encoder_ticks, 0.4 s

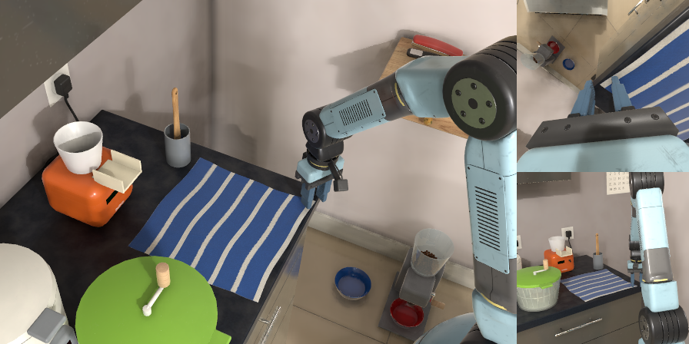R joints 64 18 -12 123 6 39 -2, 301 -486 13, 1 0 -100, 98 21 1, 33. Camera 790 291 1024, -28 -64 -72, -93 35 6
2771,2253,1911,3446,2120,2497,2023,33

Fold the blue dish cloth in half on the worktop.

2762,2258,1911,3445,2117,2497,2035,17
